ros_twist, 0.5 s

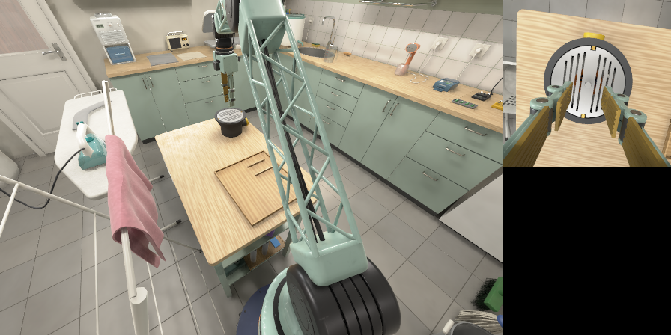R 989 -262 212, 1 0 -100, -100 1 -1, 50. Camera 49 167 687, 60 -37 -71, -53 -85 0

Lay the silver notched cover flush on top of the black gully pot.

twist: {linear: {x: 0.000, y: 0.001, z: 0.065}, angular: {x: 0.01, y: 0.00, z: 0.00}}
gripper: {position: 0.120}
